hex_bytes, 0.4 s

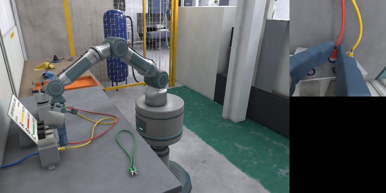R -372 566 841, 13 94 -31, 40 -34 -85, 10. Base. Camera 618, 0 38 93, 100 1 0

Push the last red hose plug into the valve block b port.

7D97FE80B800800800FF5800800800
